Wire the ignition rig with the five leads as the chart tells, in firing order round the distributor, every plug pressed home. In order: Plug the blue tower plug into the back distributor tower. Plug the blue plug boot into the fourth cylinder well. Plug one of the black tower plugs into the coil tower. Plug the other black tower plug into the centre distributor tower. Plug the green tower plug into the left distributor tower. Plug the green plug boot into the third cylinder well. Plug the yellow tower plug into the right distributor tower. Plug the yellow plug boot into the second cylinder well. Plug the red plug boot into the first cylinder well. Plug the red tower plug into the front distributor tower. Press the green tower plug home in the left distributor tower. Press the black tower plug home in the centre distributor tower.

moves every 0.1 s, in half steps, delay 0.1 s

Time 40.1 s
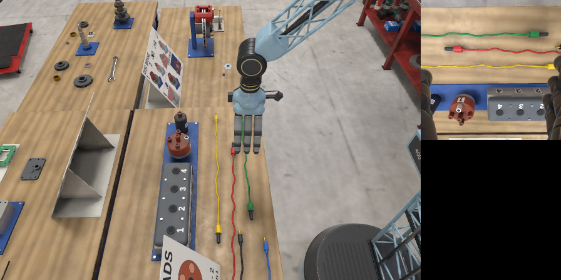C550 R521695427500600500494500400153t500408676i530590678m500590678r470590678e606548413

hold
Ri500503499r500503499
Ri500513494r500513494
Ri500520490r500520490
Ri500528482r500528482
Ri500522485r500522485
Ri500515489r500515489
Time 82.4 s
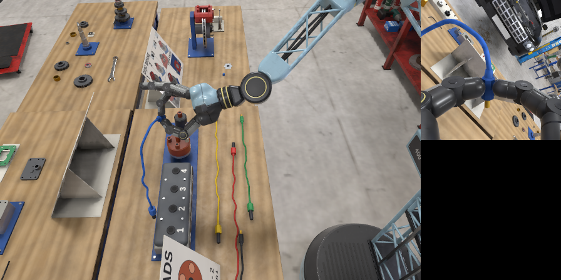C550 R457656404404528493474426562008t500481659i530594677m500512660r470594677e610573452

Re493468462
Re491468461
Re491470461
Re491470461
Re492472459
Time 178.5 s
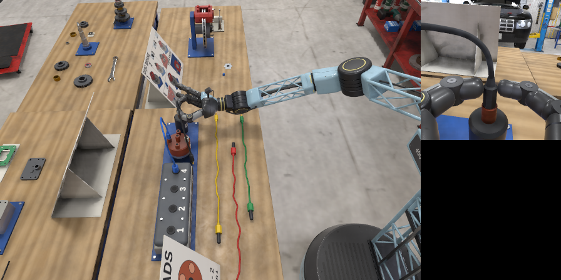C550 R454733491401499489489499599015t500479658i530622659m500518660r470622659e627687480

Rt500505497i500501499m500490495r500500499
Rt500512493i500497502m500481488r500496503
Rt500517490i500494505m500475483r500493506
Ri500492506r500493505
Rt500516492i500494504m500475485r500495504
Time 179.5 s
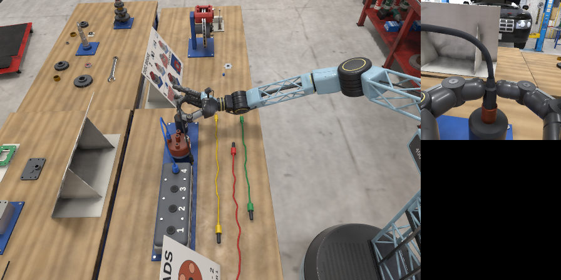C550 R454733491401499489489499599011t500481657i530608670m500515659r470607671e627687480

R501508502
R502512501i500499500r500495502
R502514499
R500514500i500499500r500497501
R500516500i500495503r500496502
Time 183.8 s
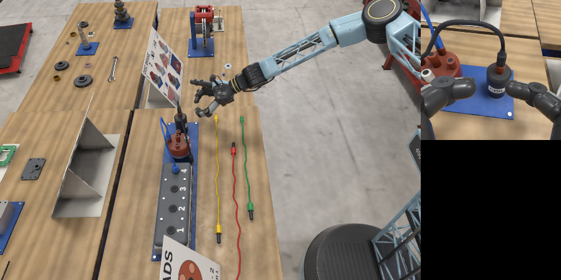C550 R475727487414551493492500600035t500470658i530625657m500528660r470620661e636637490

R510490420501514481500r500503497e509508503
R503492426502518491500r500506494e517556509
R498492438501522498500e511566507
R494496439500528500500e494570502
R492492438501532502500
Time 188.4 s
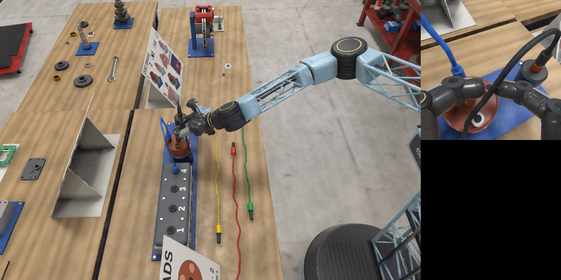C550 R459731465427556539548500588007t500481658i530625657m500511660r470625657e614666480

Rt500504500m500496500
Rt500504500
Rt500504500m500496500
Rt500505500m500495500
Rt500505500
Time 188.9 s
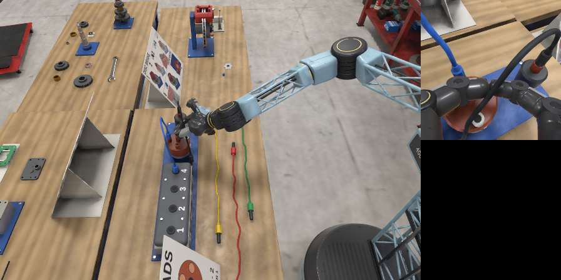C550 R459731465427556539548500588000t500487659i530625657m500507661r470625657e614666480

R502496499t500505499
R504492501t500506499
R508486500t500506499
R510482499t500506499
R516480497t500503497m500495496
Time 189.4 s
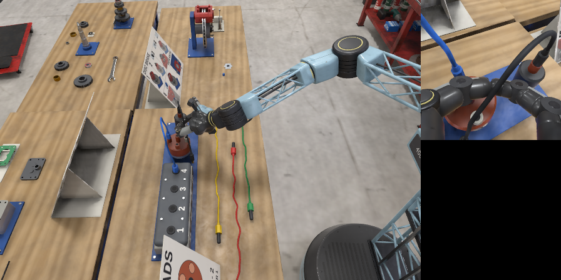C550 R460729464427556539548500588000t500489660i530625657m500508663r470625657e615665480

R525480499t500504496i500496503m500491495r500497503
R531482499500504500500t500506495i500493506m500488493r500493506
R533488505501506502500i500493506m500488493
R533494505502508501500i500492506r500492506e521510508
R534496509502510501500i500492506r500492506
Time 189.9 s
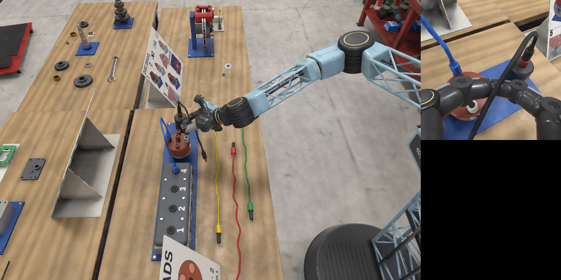C550 R467725465428555541550500587000t500490659i530618662m500507662r470618662e619662483

R533500511501510502500i500492506r500492506
R530504516501508504500i500492505r500492505
R524512518502508501500i500492505r500492505
R517514516502506501500i500492505r500492505
R509514510500504500500i500492505r500492505
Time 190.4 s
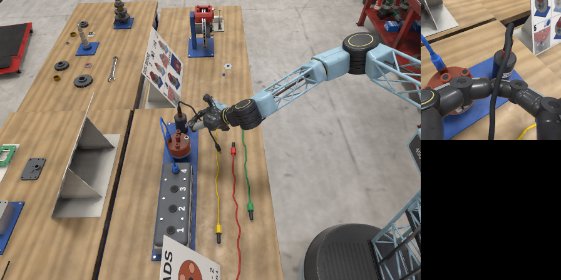C550 R475726469430553548556500583000t500490659i530606670m500507662r470607670e625665485

R509512510500504500500i500492504r500493504
R506506507i500495502
Ri500497501
Ri500497501r500498501
hold
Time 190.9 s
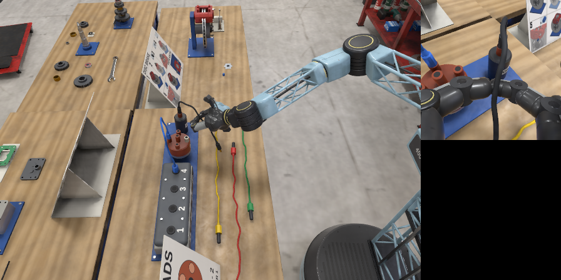C550 R476728470431553549558500581000t500490659i530597675m500507662r470599675e626667485

hold
Rr500499500
Rr500499500
Rr500499500
Rr500498501
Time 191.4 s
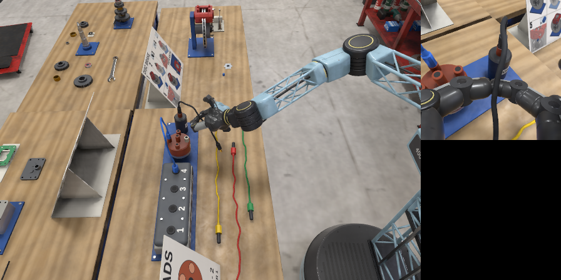C550 R476728470431553549558500581000t500490659i530595676m500507662r470597676e626667485

Rr500498501
hold
hold
hold
hold
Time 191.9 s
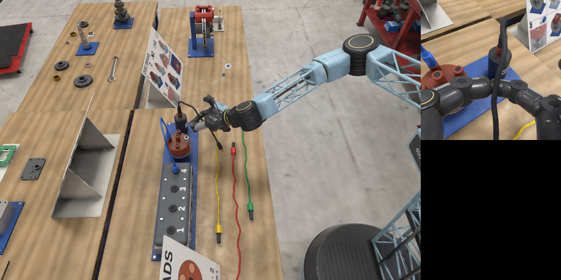C550 R476728471431553549558500581000t500490659i530595676m500507662r470595676e626667485

hold
hold
hold
hold
hold
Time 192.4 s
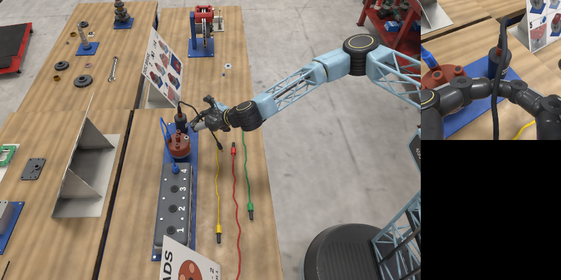C550 R476728470431553549558500581000t500490659i530595676m500507662r470595676e626667485

hold
hold
hold
hold
hold
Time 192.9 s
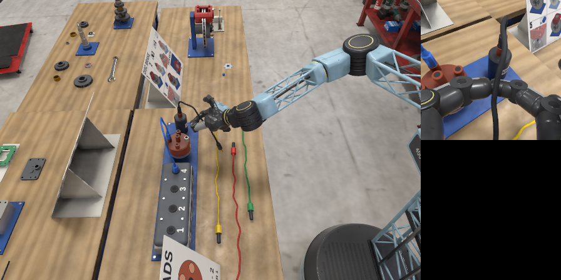C550 R476728471431553549558500581000t500490659i530595676m500507662r470595676e626667485

hold
hold
hold
hold
hold
hold
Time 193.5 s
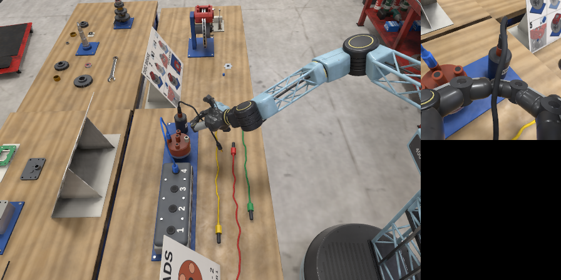C550 R476728470431553549558500581000t500490659i530595676m500507662r470595676e626667485

hold
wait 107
R498504501
R496510499
R495516497
R495518497e496518495
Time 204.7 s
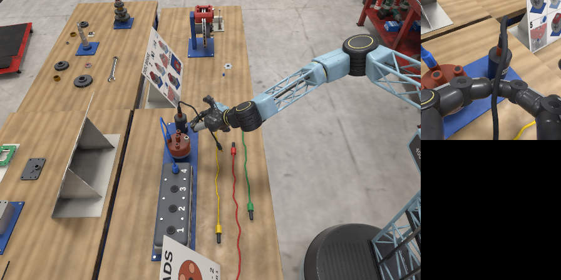C550 R476729471431553549558500581000t500490659i530595676m500507662r470595676e625667485

R495520497
R495522497
R495518497
R495512497
hold
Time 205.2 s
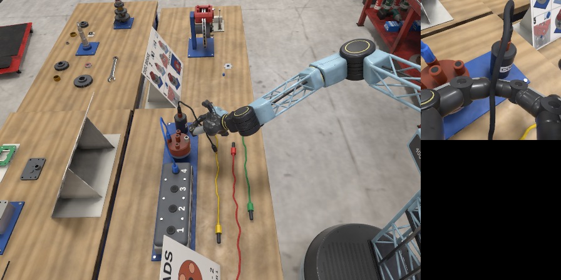C550 R474734470431553549558500581000t500490659i530595676m500507662r470595676e624671483

hold
hold
hold
hold
hold
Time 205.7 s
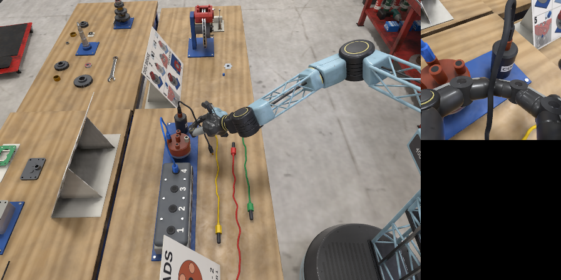C550 R474735470431553549558500581000t500490659i530595676m500507662r470595676e624671483

hold
hold
hold
hold
hold
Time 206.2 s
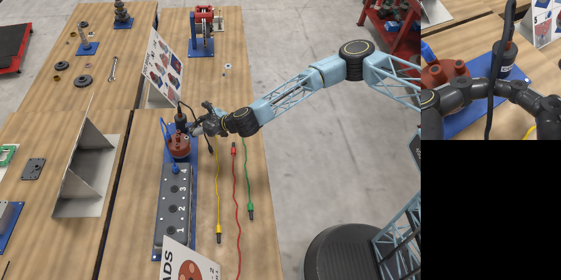C550 R474735470431553549558500581000t500490659i530595676m500507662r470595676e624671483

hold
hold
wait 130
Rt500504496i500502499m500491494r500502499
Rt500495499i500513493m500502497r500514492
Rt500486500i500525485m500515499r500522487
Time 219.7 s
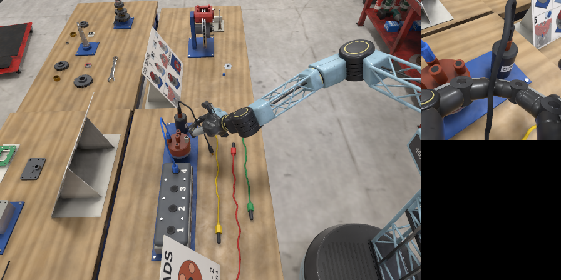C550 R474735470431553549558500581000t500490659i530595676m500506662r470595676e624671483

Rt500483501i500521487m500519499r500518489
Ri500515489r500516489
Rt500492500i500509493r500511491
Rt500497499
hold
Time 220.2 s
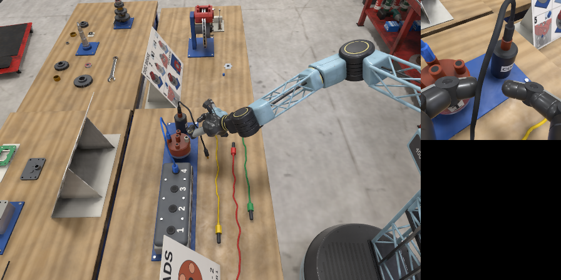C550 R474735470431553549558500581028t500473659i530621660m500524660r470622660e624671483

Rr500504496
hold
R505500496
R510500493
R519502486
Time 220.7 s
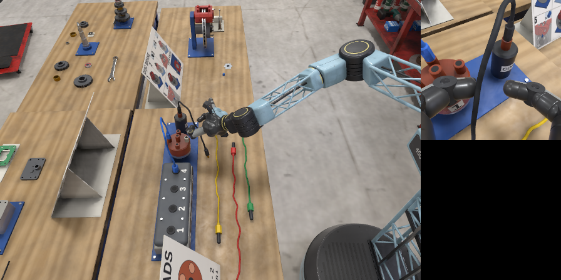C550 R474735469431553549558500581031t500472658i530625657m500525660r470621660e624671483

R525502478
R534504473e520512504
R540508467
R545516468501500498500
R543524469503498495500
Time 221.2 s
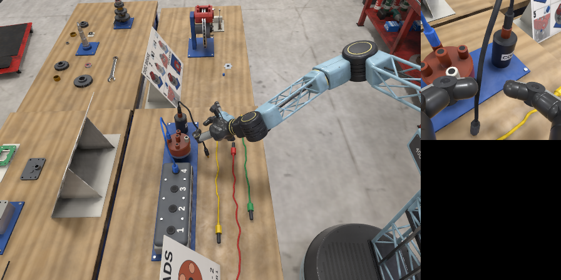C550 R482735464431553549558500581031t500472658i530625657m500525660r470621660e628673484

R537532470503498495500
R536538473502498493500e508520500
R531544478504498493500
R526548482505498490500
R517548487505498490500
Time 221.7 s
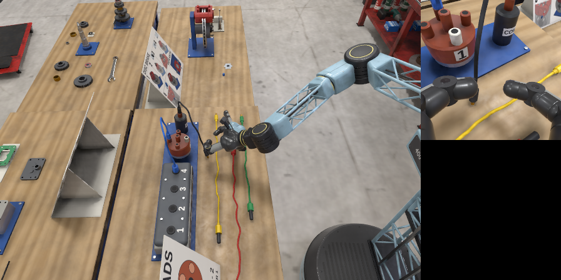C550 R492744457433555549556495583031t500472658i530625657m500525660r470621660e631677485

R512546492505498490500e491510492
R507536496504498493500
R505528496502498493500
R503518497
hold
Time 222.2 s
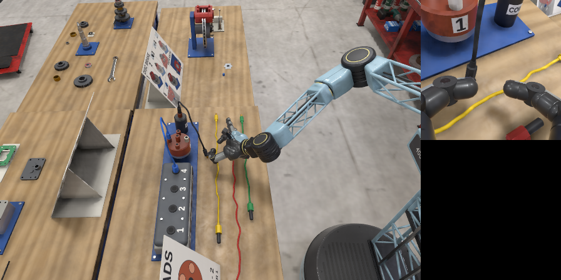C550 R495755455436558550554488583031t500472658i530625657m500525660r470621660e629679483

hold
R500500500
hold
hold
R496500495
R491502490502504501500
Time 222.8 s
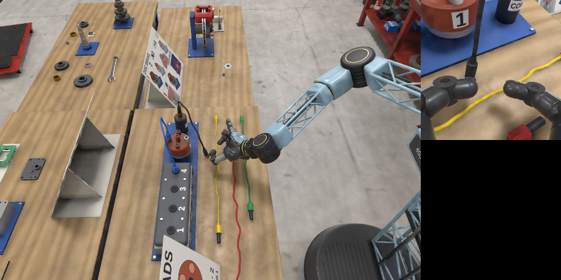C550 R495756454436558550554487583031t500472658i530625657m500525660r470621660e628679483

R485504486501506504500
R480506483502506506500
R475506485502508506500
R471508486502508506500e468530478
R469512495
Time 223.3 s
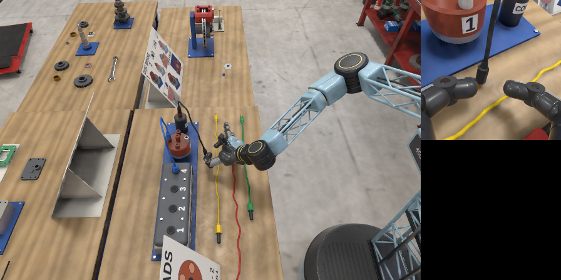C550 R490757451437555554559488580031t500472658i530625657m500525660r470621660e623683480

R473514506
R477514515
R484516515
R491512513
R495508510501500502500
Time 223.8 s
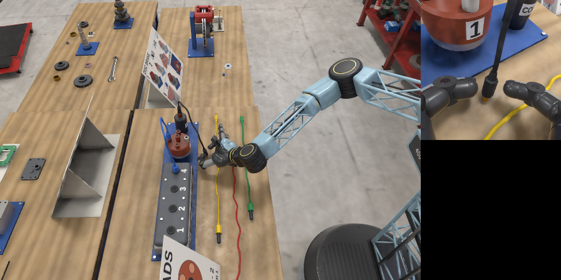C550 R484761453437555555560489579031t500472658i530625657m500525660r470621660e618686477

hold
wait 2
Rt500502500m500498500r500503497
Rt500506500m500495500
hold
Rm500495500
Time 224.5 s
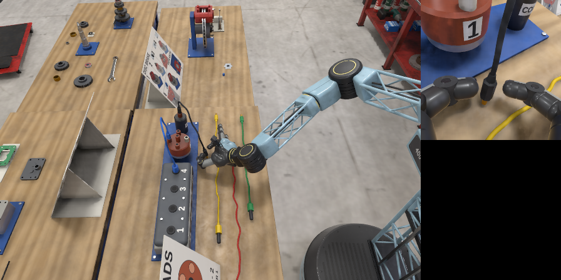C550 R483761454437554556560489579027t500474658i530625657m500524660r470621660e618686476

Rt500503500m500495500
Rt500503500m500495500
Rt500503500m500495500
Rt500504499m500495500
Rt500504499m500495500
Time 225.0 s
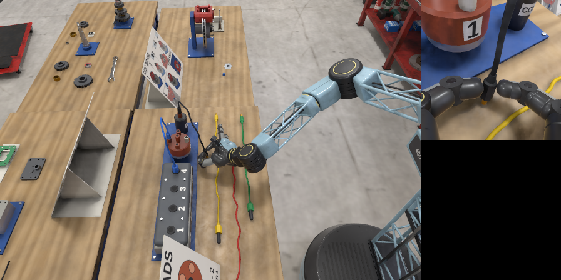C550 R483761454437554556560489579015t500479658i530625657m500517660r470620661e618686476

Rt500500499m500499499
Rt500501498i500498502m500497497r500502498
Rt500503497i500494505m500494496r500498501
Ri500492507r500494505
Rt500505498i500492506m500494498r500493505
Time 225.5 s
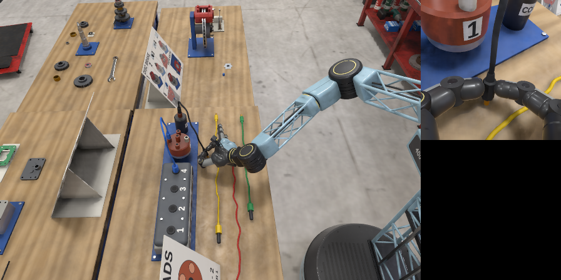C550 R483761454437554556560489579011t500480657i530623659m500514659r470618663e618686476

Ri500492506m500494498r500495504
Ri500492506r500496503
Rt500505498i500492505m500493497r500495503
Ri500492505r500497502
hold
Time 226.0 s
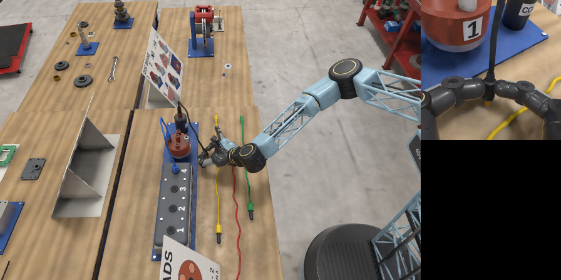C550 R483761454437554556560489579010t500481658i530611668m500514659r470609669e618686476

Ri500493504r500497502
hold
R500496500i500494503r500498501
R500494500
R500490500i500496501r500499500
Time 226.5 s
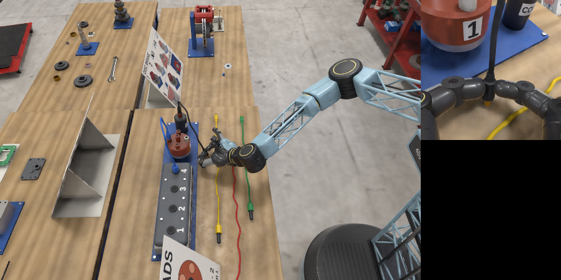C550 R483761454437554556560489579010t500481658i530601674m500514660r470605672e618686476

R500486500i500496501m500492497r500498501
R500480500i500496501r500497502
R500478500i500498501r500496502e503492503
R500474500
R502472499r500499500
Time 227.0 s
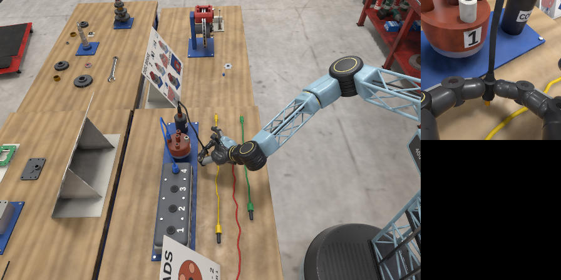C550 R483757454437554556560489579010t500481658i530595676m500513660r470601674e619684477

R502470499r500498501
R502472499
R500476500
R500480500
hold
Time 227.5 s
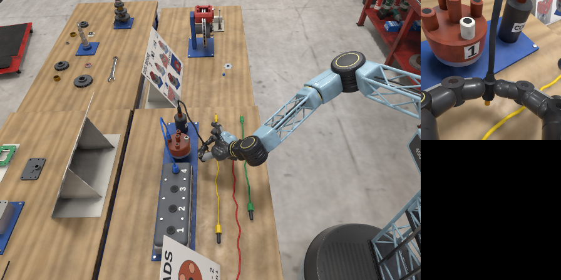C550 R484750454437554556560489579010t500481658i530595676m500513660r470599675e619680479

hold
hold
R500490500502498501500t500506497i500502499m500491495e507502502
R500480500504496505500t500510495i500504498m500485491r500501499
R501466502505492509500t500513493i500502499m500481488
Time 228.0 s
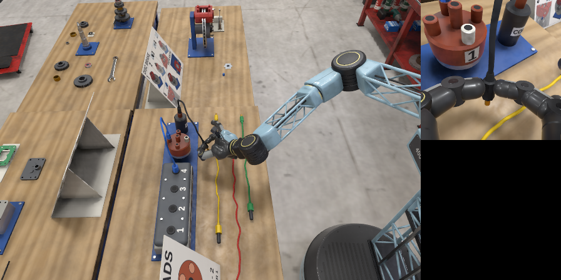C550 R484748454436553555559489580010t500481658i530595676m500513660r470598675e619679479

R499456502505490511500m500480488r500499500
R497444503506486515500t500514492i500498501m500479487r500497501
R492438502508484519500r500496501e537486518
R490440501508482521500r500497501
R486446502506482521500
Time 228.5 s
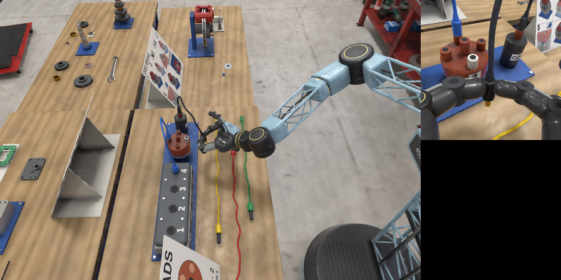C550 R482733455423540550551491586009t500481658i530596676m500513660r470595676e627675484

R478452502507482523500
R470458505507482523500
R456464505507482523500
R445470506505484524500e500530494
R437486506504486520500
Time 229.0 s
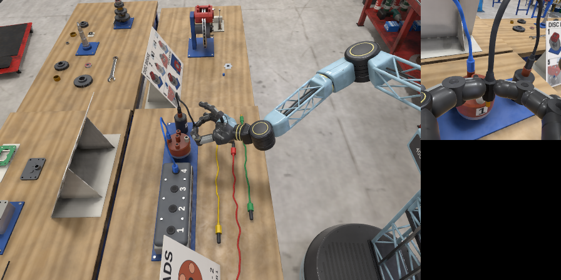C550 R474722455411523540540494592009t500482658i530595676m500513660r470595676e631674485

R433498507503488518500
R440506509502490514500e479540479
R452516508503492510500
R464516506502496506500
R474514504
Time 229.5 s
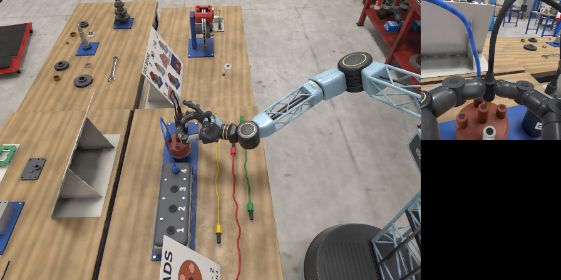C550 R459723457406511532532496595009t500482658i530595676m500513660r470595676e626683481

R486508502
hold
R500500500
hold
R500500500501498502500
R499506498501498510500e501516496
